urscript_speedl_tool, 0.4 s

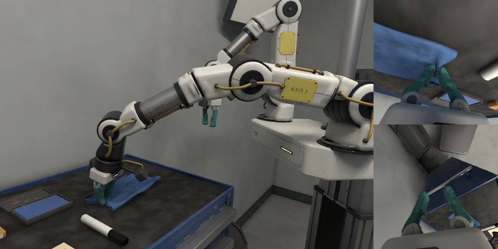R 93 178 983, 0 100 0, 55 0 -84, 30. L -192 320 620, -17 98 14, -40 6 -91, 3. Camera 334, 1 19 98, 100 -5 0

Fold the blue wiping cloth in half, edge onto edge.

speedl(in_tool([-0.001, 0.000, 0.000, 0.00, 0.00, 0.00]), a=5) # right
rq_move(149) # right
speedl(in_tool([-0.024, -0.024, -0.118, -0.23, 0.00, 0.05]), a=5) # left
rq_move(255) # left
